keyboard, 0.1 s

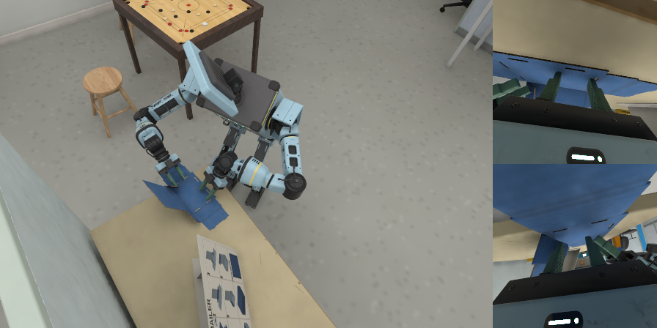R -263 1368 797, 54 60 -59, 73 0 68, 40. L -138 1382 745, -52 77 -38, 60 0 -80, 50. Base. Camera 2251, 3 83 55, 100 -4 0

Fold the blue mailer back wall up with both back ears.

R> a2 r2 w7
